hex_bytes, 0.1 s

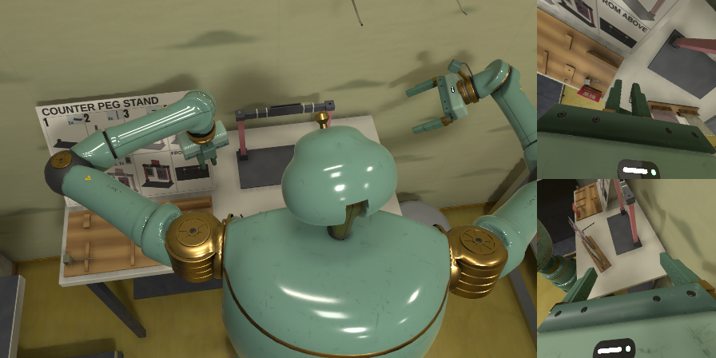R 374 1002 799, -82 57 0, 1 0 100, 110. L -157 1043 669, 1 100 0, 91 -1 41, 18. Base. Camera 1232, 0 86 51, 100 0 0

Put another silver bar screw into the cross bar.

8008008008008008000007D477A8687FE801720D6C800800800
